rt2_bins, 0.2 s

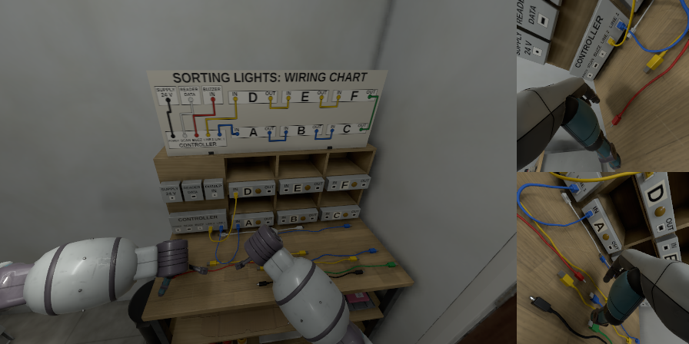R 642 -85 66, 6 -46 -88, 99 12 0, 46, tips 21 13 153, 21 103 155, 9 54 93. L 590 333 46, -8 46 -89, -98 -19 0, 85, tips 22 14 152, 21 -129 153, 9 -54 93. Base. Head 0 29. Camera 157 0 695, 88 0 -48, 0 -100 0

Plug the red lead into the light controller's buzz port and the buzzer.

0 128 128 128 128 128 128 132 128 120 129 128 138 129 128 128 128 128 128 128 128 128 128 75 128 128 128 128 128 128 128 128 128 128 128 128 128 128
